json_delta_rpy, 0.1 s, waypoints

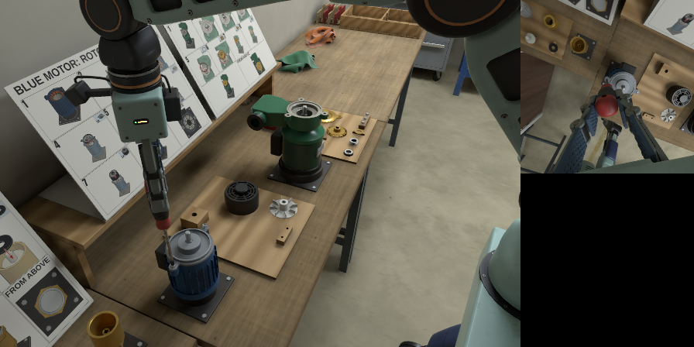R 565 204 311, 1 0 -100, 71 -70 0, 31. Camera 167 527 719, 43 -67 -61, -84 -54 -1

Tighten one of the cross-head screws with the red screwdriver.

{"arm": {"position": {"x": 0.2, "y": 0.7, "z": -3.9}, "rotation": {"roll": 0.0, "pitch": 0.0, "yaw": -17.5}, "grip": 0.00}}
